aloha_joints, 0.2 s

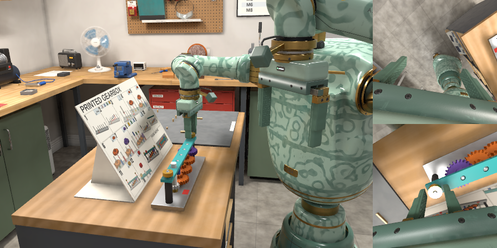R joints 101 58 -86 128 133 -115 -20, 391 -229 107, -1 0 -100, 78 63 0, 35. L joints 135 50 -102 90 164 -135 91, 486 305 295, 0 0 -100, 0 -100 0, 110. Torso joints 288. Base. Camera 894 716 490, -43 -84 -31, -88 47 -3
[2.364, 0.878, -1.773, 1.574, 2.854, -2.357, 1.594, 1.00, 1.770, 1.011, -1.504, 2.239, 2.315, -2.005, -0.354, 0.32, 0.288, 0.000, 0.000, 0.000]

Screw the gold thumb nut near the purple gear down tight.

[2.364, 0.878, -1.773, 1.574, 2.854, -2.357, 1.594, 1.00, 1.697, 1.007, -1.422, 2.244, 2.324, -2.066, -0.792, 0.32, 0.288, 0.000, 0.000, 0.000]
